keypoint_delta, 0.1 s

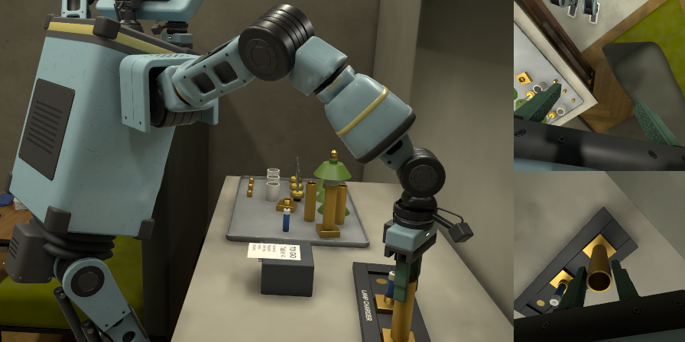R 272 432 797, 1 100 -1, -61 0 -79, 37. L -246 170 1667, 0 100 0, -64 0 77, 110. Base. Camera 1382, 1 28 96, 100 -4 0

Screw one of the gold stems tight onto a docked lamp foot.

R500500500497500496503500504 L500500500 B500500500
